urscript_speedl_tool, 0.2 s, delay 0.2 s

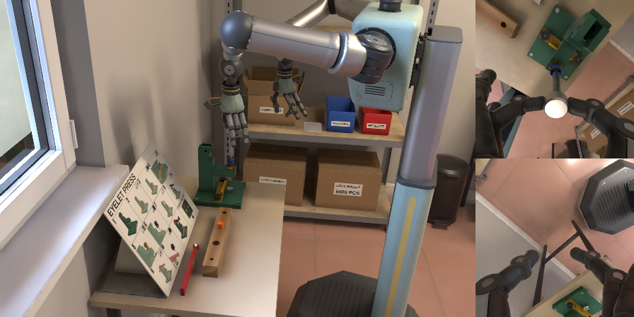R 194 741 1828, 0 100 0, 68 0 -74, 39, tips 0 -29 145, 23 102 129, 0 27 147, -23 102 129. L -13 689 1496, 1 100 0, -39 1 92, 22, tips 0 22 129, 23 -78 145, 0 -17 130, -23 -78 145. Base. Camera 944, 1 47 88, 100 -1 0

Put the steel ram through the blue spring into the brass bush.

speedl(in_tool([0.000, 0.000, 0.000, 0.00, 0.00, 0.00]), a=5) # right
rq_move(177) # right
set_thumb([0.000, 0.000, 0.000]) # right
set_index([0.000, 0.000, 0.000]) # right
set_middle([0.000, 0.000, 0.000]) # right
set_ring([0.000, 0.000, 0.000]) # right
speedl(in_tool([-0.001, 0.004, 0.004, 0.00, 0.00, 0.00]), a=5) # left
rq_move(240) # left
set_thumb([0.000, 0.000, 0.000]) # left
set_index([0.000, 0.000, 0.000]) # left
set_middle([0.000, 0.000, 0.000]) # left
set_ring([0.000, 0.000, 0.000]) # left
set_base([0.000, 0.000, 0.00])
